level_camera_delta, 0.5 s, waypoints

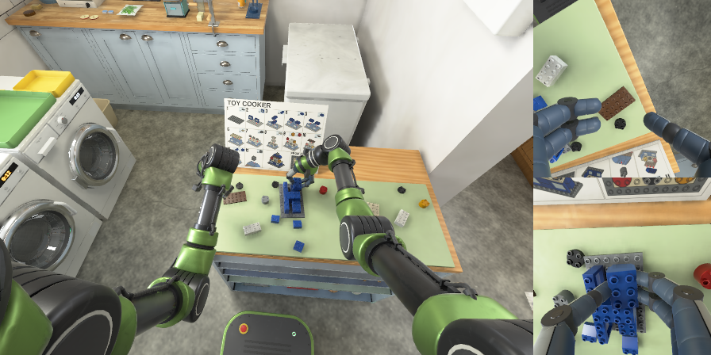R 125 825 536, -17 99 0, 99 17 0, 21, tips 0 -18 146, 12 20 147, -12 20 147. L -179 747 455, 0 100 0, -82 0 57, 44, tips 0 31 129, 12 -30 130, -12 -30 131. Base. Camera 898, 0 83 56, 100 0 0

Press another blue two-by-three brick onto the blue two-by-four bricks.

R498504494500500502485t500509497i500493498m500493498 L500500500500500500501t500500500i500500500m500500500 B500500500
